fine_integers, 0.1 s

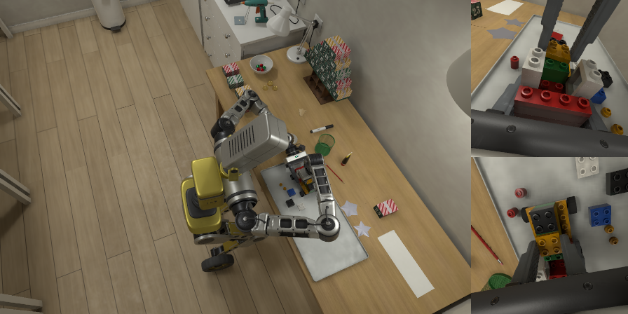R 405 -44 89, 12 3 -99, -98 -15 -12, 31. L 402 -9 41, 15 -94 -31, -99 -15 -1, 64. Base. Camera -115 -569 1454, 14 46 -88, 97 -24 2
40545,-4430,8948,-23077,19852,-1068,3090,40173,-942,4087,15631,-13483,11422,6351,0,0,0

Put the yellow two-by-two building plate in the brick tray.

40264,-4443,9312,-22103,19003,-2510,2079,40160,-978,4073,15636,-13465,11407,5344,5,3,0
